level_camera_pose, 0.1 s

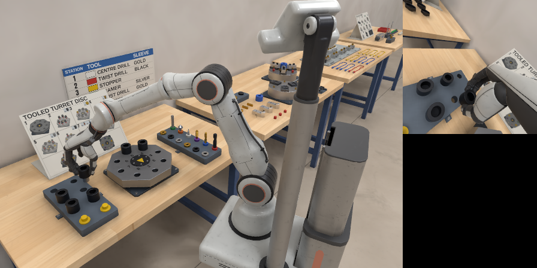R -457 738 995, 1 100 1, -98 1 21, 36, tips 21 38 176, 34 96 178, 9 96 177, -14 58 81, -31 59 73. Base. Camera 855, 0 50 87, 100 -1 0
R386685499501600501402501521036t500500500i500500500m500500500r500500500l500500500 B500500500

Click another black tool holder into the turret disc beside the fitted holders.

R391681508501600500402501521021t504541485i497477493m499480492r500502499l500501499
